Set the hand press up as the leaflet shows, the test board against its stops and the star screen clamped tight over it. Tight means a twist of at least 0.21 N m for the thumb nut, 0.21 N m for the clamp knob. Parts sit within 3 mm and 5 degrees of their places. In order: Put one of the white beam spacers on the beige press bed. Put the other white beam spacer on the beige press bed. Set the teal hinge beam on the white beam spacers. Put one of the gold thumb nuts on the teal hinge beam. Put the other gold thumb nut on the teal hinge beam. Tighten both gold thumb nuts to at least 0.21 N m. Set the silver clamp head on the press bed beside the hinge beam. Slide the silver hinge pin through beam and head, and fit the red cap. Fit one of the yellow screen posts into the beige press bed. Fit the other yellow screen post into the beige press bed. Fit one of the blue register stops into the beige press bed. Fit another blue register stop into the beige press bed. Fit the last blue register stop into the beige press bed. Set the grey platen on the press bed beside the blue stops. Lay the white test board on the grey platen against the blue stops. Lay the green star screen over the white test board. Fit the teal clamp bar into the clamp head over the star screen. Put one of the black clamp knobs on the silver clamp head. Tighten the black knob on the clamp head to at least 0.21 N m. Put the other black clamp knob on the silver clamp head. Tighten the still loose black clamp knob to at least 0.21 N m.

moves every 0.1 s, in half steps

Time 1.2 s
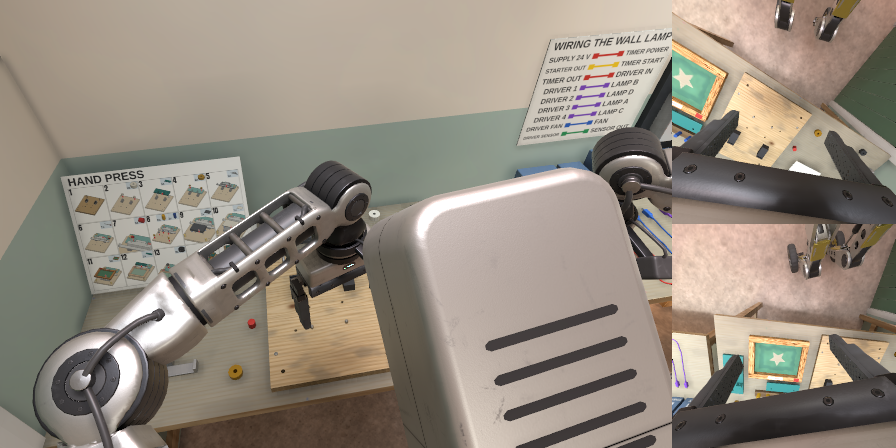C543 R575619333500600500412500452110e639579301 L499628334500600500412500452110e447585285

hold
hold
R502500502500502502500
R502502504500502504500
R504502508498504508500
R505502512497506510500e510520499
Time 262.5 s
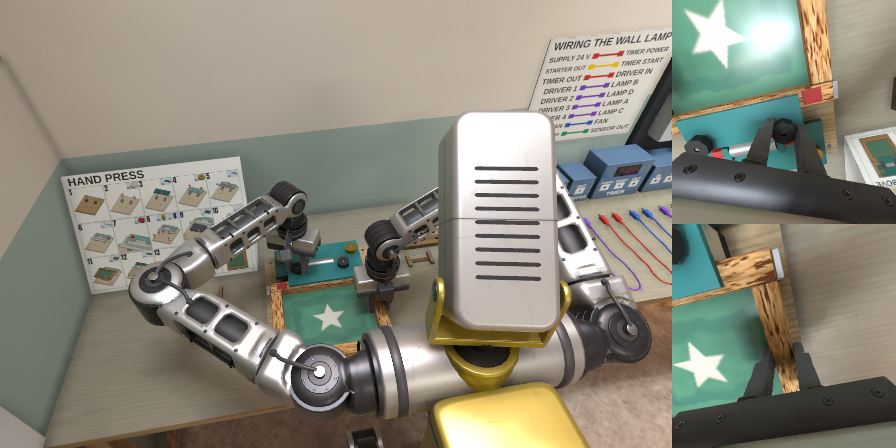C543 R519692377500600500599500517025e584609394 L472684400500600501408500538027e425632346

L500498500500604500500e500500500
L500498500500606500500
L500498500500606500500
L500498500500604500500
L500498500500604500500e500502500
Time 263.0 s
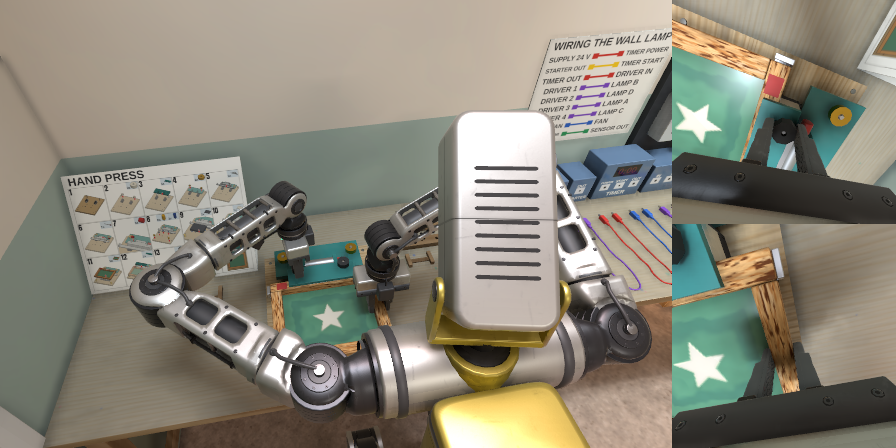C543 R519692377500600500599500517025e584609394 L472684400500600500481500598027e425634346

L500498500500604500500
L502498500500604500500
L502498500500604500500e500498500
L502498500500606500500
L502500500500606500500
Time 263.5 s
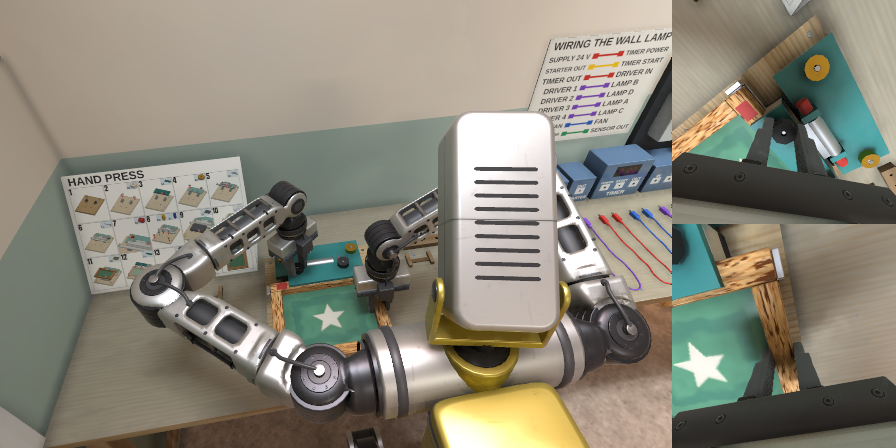C543 R519692377500600500599500517025e584609394 L472684401500600500571500570027e425634346

L502500498500604500500
L502500498500604500500e500500500
L500500498500606500500
L500500498500606500500
L500498498500604500500
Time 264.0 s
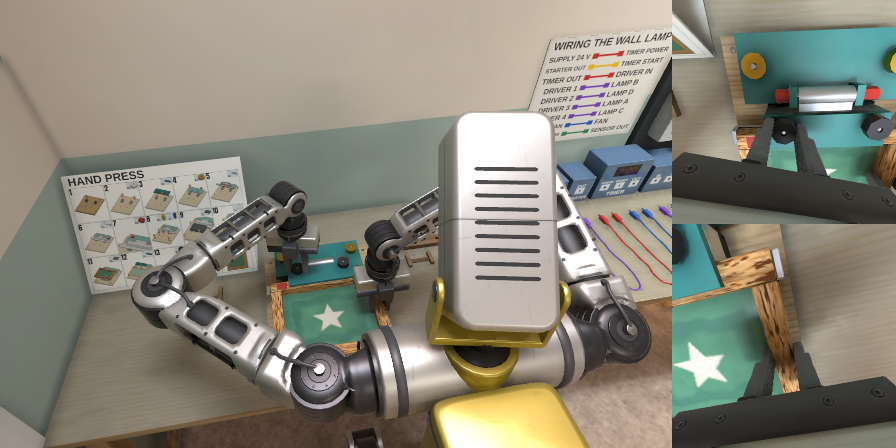C543 R519692377500600500599500517025e584609394 L473684401500600499598500480027e425635346

L500498498500596500500e500500500
L500498498500560500500
L500498498500522500500
hold
hold
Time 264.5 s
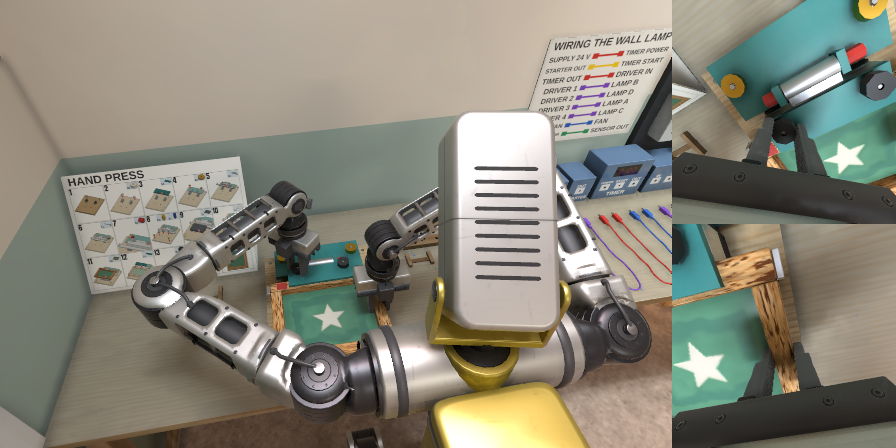C543 R519692377500600500599500517025e584609394 L473684401500600500584500446027e425636346

L500498498500500500515
hold
hold
hold
L498500500500496500500
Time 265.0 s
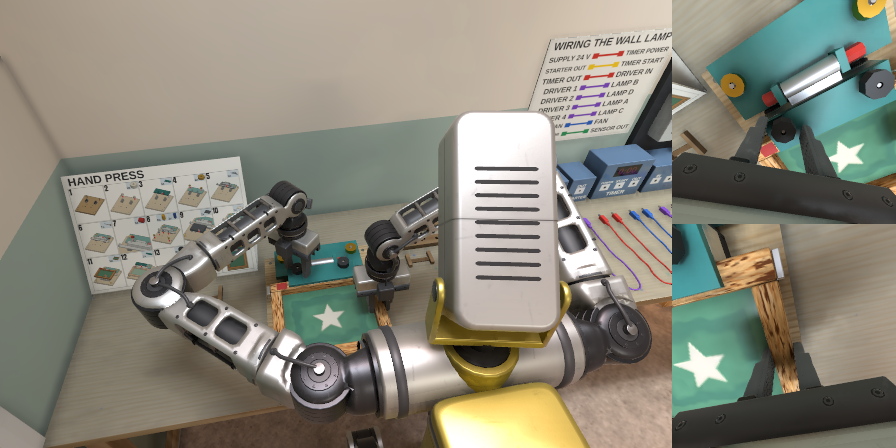C543 R519692377500600500599500517025e584609394 L473684400500600500584500446042e425635346

L498500500500484500500
L498502500500466500500
L500502500500434500500
L500500500500404500500e500490498
L500500500500392500500
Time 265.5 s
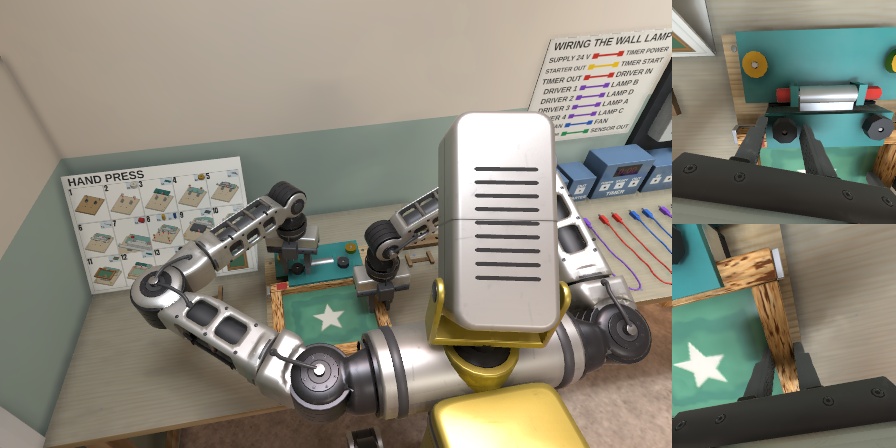C543 R519692377500600500599500517025e584609394 L472684400500600499600500501042e425635346

L500500500500392500500
L500500500500392500500
L500500500500390500500
L500500500500390500500e500496500
L500500500500390500500
